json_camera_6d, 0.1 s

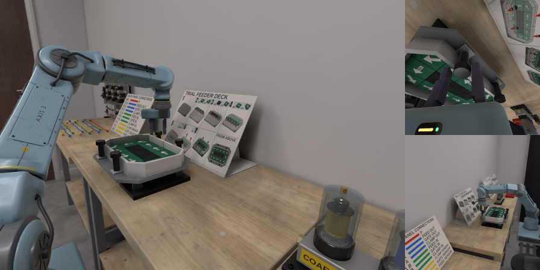R -155 -15 816, -2 97 25, 97 -4 24, 37. Base. Camera 315, 2 -97 -26
{"arm": {"position": [-0.155, -0.015, 0.816], "rotation": [-0.241, -0.246, 0.939, 0.970, -0.038, 0.239], "gripper": 0.037}, "base": [0.000, 0.000, 0.000]}

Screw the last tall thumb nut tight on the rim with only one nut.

{"arm": {"position": [-0.158, -0.017, 0.822], "rotation": [-0.657, -0.201, 0.727, 0.754, -0.143, 0.641], "gripper": 0.037}, "base": [0.000, 0.000, 0.000]}
